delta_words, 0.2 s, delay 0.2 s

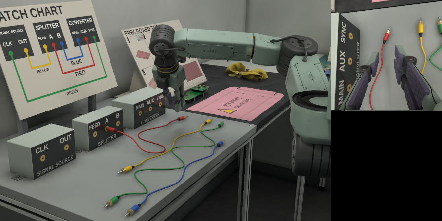R 28 405 1346, 15 86 49, 83 16 -54, 28. Camera 489, 0 31 95, 100 0 0

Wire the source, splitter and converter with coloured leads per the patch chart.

R right 8 down 20 away 27 tipaway 3 cw 14 tipleft 7
